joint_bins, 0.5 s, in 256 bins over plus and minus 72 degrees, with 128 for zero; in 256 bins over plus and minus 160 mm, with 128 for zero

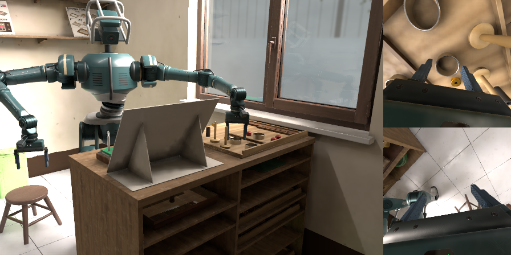R joints 50 84 -92 119 -117 56 -137, 281 -380 683, 0 0 -100, 0 -100 0, 110. L joints 80 64 -89 56 -90 82 -27, 493 558 820, 0 0 -100, -33 -94 0, 70. Torso joints 324. Base. Camera 1867 -84 1244, -93 28 -25, 29 96 2

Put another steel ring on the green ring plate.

128 128 128 128 128 128 128 255 126 128 128 128 128 126 128 155 128 128 128 128
